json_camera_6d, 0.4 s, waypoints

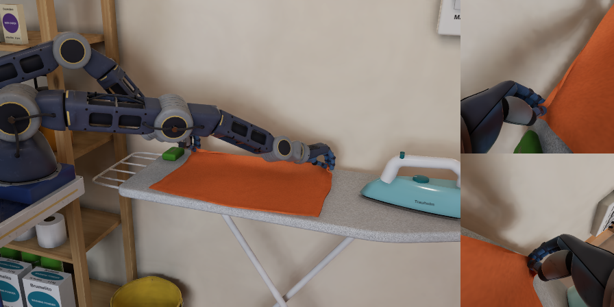R 298 37 1450, 51 67 54, 72 -67 15, 0, tips 14 38 101, 19 48 105, 8 49 107, -10 41 103. L -124 -15 1597, 24 73 64, -53 66 -54, 0, tips 14 -40 102, 19 -51 106, 5 -48 105, -10 -41 102. Camera 1465, 0 -93 -36
{"right": {"position": [0.298, 0.037, 1.450], "rotation": [-0.461, -0.315, 0.829, 0.724, -0.674, 0.147], "gripper": 0.000, "thumb": [0.014, 0.038, 0.101], "index": [0.019, 0.048, 0.105], "middle": [0.008, 0.049, 0.107], "ring": [-0.010, 0.041, 0.103]}, "left": {"position": [-0.124, -0.015, 1.597], "rotation": [0.813, 0.211, -0.543, -0.530, 0.655, -0.538], "gripper": 0.000, "thumb": [0.014, -0.040, 0.102], "index": [0.019, -0.051, 0.106], "middle": [0.005, -0.048, 0.105], "ring": [-0.010, -0.041, 0.102]}}

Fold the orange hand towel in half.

{"right": {"position": [0.288, 0.009, 1.408], "rotation": [-0.528, -0.301, 0.794, 0.715, -0.661, 0.225], "gripper": 0.000, "thumb": [0.019, 0.069, 0.080], "index": [0.016, 0.023, 0.091], "middle": [0.004, 0.034, 0.099], "ring": [-0.010, 0.041, 0.103]}, "left": {"position": [-0.133, -0.044, 1.555], "rotation": [0.817, 0.208, -0.537, -0.540, 0.603, -0.588], "gripper": 0.000, "thumb": [0.019, -0.071, 0.079], "index": [0.016, -0.023, 0.092], "middle": [0.004, -0.035, 0.098], "ring": [-0.010, -0.042, 0.102]}}
